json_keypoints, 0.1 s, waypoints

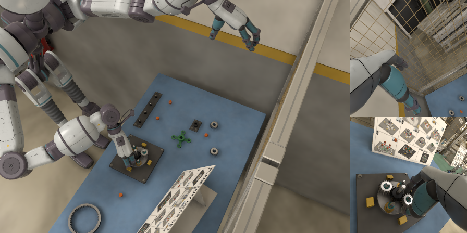R 676 -164 50, 0 1 -100, 80 -59 -1, 34, tips 22 26 153, 34 81 155, 9 81 155. L 952 189 669, 7 17 -98, -98 -15 -10, 119, tips 21 14 152, 30 -130 154, 6 -130 154. Camera 1253 -597 1458, -31 45 -84, 83 56 -1
{"right": {"points": [676.1, -164.2, 170.0, 653.8, -147.3, 50.1, 697.6, -179.7, 49.8], "thumb": [21.7, 25.9, 153.3], "index": [34.0, 80.8, 154.9], "middle": [8.5, 80.8, 154.6]}, "left": {"points": [943.1, 168.5, 786.6, 883.4, 178.6, 661.9, 1020.2, 199.1, 675.5], "thumb": [21.4, 13.5, 151.9], "index": [29.9, -129.6, 153.6], "middle": [5.8, -130.1, 154.5]}}

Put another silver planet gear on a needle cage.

{"right": {"points": [675.6, -163.7, 170.9, 659.0, -151.0, 51.0, 691.4, -175.0, 50.7], "thumb": [21.7, 27.9, 152.8], "index": [34.0, 79.8, 154.4], "middle": [8.5, 80.3, 154.1]}, "left": {"points": [943.2, 168.7, 786.4, 883.6, 178.9, 661.6, 1020.5, 199.0, 675.4]}}
